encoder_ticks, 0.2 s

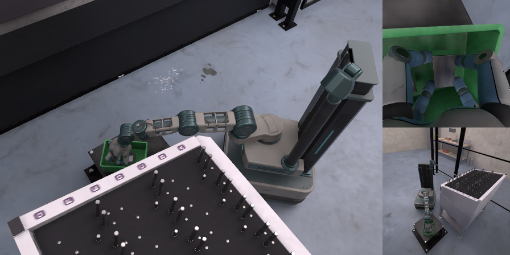R joints -25 9 79 29 5 52 51, 825 222 300, 33 4 -94, 73 -64 23, 57, tips 0 -44 156, 32 0 156, 0 32 157, -43 0 157. Torso joints 78. Camera 381 966 1866, 4 -54 -84, -99 -16 5
1764,2154,2947,2383,2103,2642,2629,57,0,-44,156,32,0,156,0,32,157,-43,0,157,78

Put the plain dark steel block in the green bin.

1763,2155,2947,2385,2100,2637,2631,42,0,-30,153,11,3,147,-1,11,149,-19,3,148,78
